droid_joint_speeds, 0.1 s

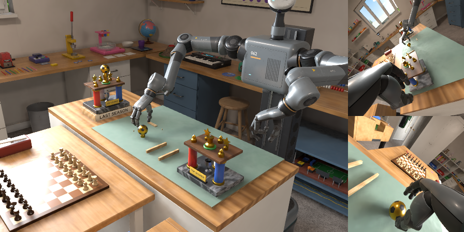R joints 47 85 -75 105 45 -32 60, 603 -372 97, 2 0 -100, 100 1 2, 62, tips 17 9 124, 27 88 125, 6 87 125, -13 40 66. L joints 70 84 -64 91 129 -69 -58, 580 312 272, 0 0 -100, -25 97 0, 22, tips 17 -28 123, 25 -66 125, 6 -66 124, -13 -40 67. Torso joints 651. Base. Camera 1521 832 799, -63 -66 -40, -73 68 2

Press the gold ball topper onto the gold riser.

[-0.14, -0.21, 0.01, -0.22, -0.22, 0.09, 0.10, 0.38, 0.000, 0.000, 0.000, -0.001, -0.013, 0.000, 0.000, 0.000, 0.000, 0.000, 0.000, 0.000, 0.00, 0.00, 0.00, 0.00, 0.00, 0.00, -0.01, 0.77, 0.000, 0.000, 0.000, 0.000, 0.000, 0.000, 0.000, 0.000, 0.000, 0.000, 0.000, 0.000, 0.001, 0.000, 0.000, 0.00]
